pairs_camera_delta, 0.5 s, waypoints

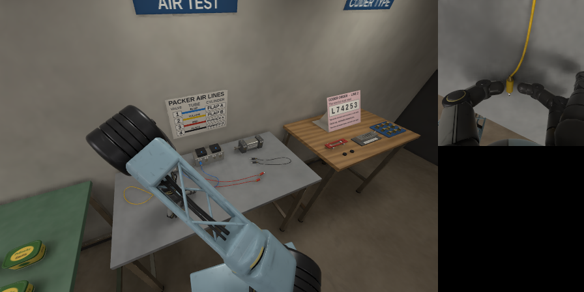R -223 360 963, 12 77 63, 38 -62 68, 23, tips 0 -25 158, 30 125 157, 0 22 160, -30 124 157. Base. Camera 915, 0 -76 -65

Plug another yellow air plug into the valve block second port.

position x=+0 y=+6 z=+5 rotation rx=+0.1 ry=+0.1 rz=+0.0 grip=+1 thumb thumb_x=+0 thumb_y=-1 thumb_z=+0 index index_x=+0 index_y=+1 index_z=+0 middle middle_x=+0 middle_y=+0 middle_z=+0 ring ring_x=+0 ring_y=+0 ring_z=+0
